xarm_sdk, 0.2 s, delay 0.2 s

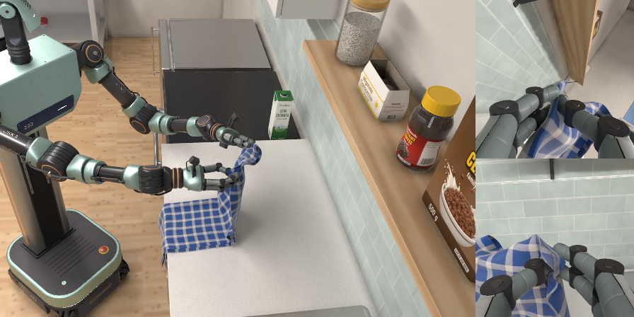R 831 126 1217, 71 70 0, 70 -71 0, 0, tips 0 -7 146, 12 6 148, -12 5 147. L 772 291 1192, 91 -25 34, -41 -73 55, 0, tips 0 7 146, 12 -3 148, -12 -4 146. Camera 1348 -702 2194, -38 62 -68, 80 59 9
right.set_servo_cartesian([831.1, 125.5, 1216.9, 175.3, -89.8, 49.3])
right.set_gripper_position(0)
right.move_thumb(0.0, -7.5, 145.9)
right.move_index(11.5, 6.0, 147.6)
right.move_middle(-11.5, 5.1, 147.2)
left.set_servo_cartesian([771.8, 291.3, 1192.5, 58.3, -49.6, 99.7])
left.set_gripper_position(0)
left.move_thumb(0.0, 7.5, 145.7)
left.move_index(11.5, -3.1, 147.5)
left.move_middle(-11.5, -3.8, 145.8)

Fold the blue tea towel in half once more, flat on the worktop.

right.set_servo_cartesian([830.4, 125.6, 1199.9, 176.5, -89.8, 48.0])
right.move_thumb(0.0, 11.0, 136.3)
right.move_index(11.5, -9.8, 140.1)
right.move_middle(-11.5, -9.9, 140.1)
left.set_servo_cartesian([771.4, 291.2, 1175.0, 58.4, -49.6, 101.9])
left.move_thumb(0.0, -10.6, 136.4)
left.move_index(11.5, 12.3, 139.7)
left.move_middle(-11.5, 7.7, 139.9)
